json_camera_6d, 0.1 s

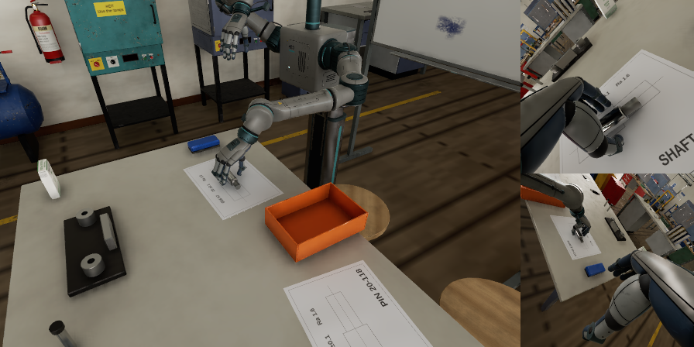R -80 -458 1184, 2 81 59, -45 53 -72, 93, tips 15 -10 122, 21 103 119, 4 105 123, -13 105 119, -28 101 98. L -99 4 1002, 1 81 59, 88 -28 38, 52, tips 15 -14 122, 21 -81 123, 4 -81 123, -12 -82 120, -27 -83 106. Camera 1492, -2 -81 -59
{"right": {"position": [-0.080, -0.458, 1.184], "rotation": [0.895, 0.250, -0.370, -0.446, 0.532, -0.720], "gripper": 0.093, "thumb": [0.015, -0.010, 0.122], "index": [0.021, 0.103, 0.119], "middle": [0.004, 0.105, 0.123], "ring": [-0.013, 0.105, 0.119], "little": [-0.028, 0.101, 0.098]}, "left": {"position": [-0.099, 0.004, 1.002], "rotation": [-0.469, -0.519, 0.714, 0.883, -0.282, 0.375], "gripper": 0.052, "thumb": [0.015, -0.014, 0.122], "index": [0.021, -0.081, 0.123], "middle": [0.004, -0.081, 0.123], "ring": [-0.012, -0.082, 0.120], "little": [-0.027, -0.083, 0.106]}}

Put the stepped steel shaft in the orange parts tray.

{"right": {"position": [-0.080, -0.458, 1.184], "rotation": [0.895, 0.250, -0.370, -0.447, 0.532, -0.720], "gripper": 0.093, "thumb": [0.015, -0.010, 0.122], "index": [0.021, 0.103, 0.119], "middle": [0.004, 0.105, 0.123], "ring": [-0.013, 0.105, 0.119], "little": [-0.028, 0.101, 0.098]}, "left": {"position": [-0.099, 0.007, 1.004], "rotation": [-0.470, -0.519, 0.714, 0.883, -0.281, 0.376], "gripper": 0.052, "thumb": [0.015, -0.014, 0.122], "index": [0.021, -0.081, 0.123], "middle": [0.004, -0.081, 0.123], "ring": [-0.012, -0.082, 0.120], "little": [-0.027, -0.083, 0.106]}}
